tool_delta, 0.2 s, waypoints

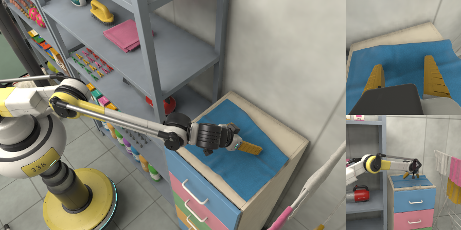R 201 886 588, 57 71 42, 59 0 -81, 111. Camera 1927, -6 78 63, 100 8 0

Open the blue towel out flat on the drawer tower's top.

R496500504500500500499
